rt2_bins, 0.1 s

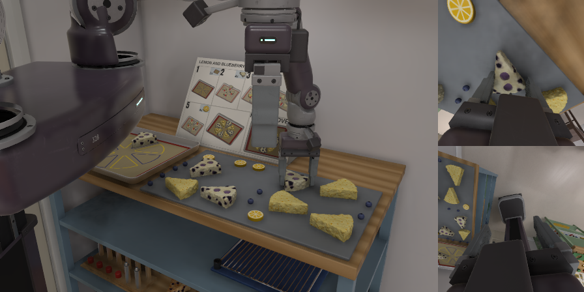R 349 -33 325, 0 0 -100, 0 -100 0, 94. L 444 405 27, 0 0 -100, 100 8 0, 66. Base. Camera 342 -503 480, -10 92 -37, 99 11 -1

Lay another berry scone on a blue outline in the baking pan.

0 128 128 128 128 128 128 0 128 128 129 128 128 128 101 128 128 128
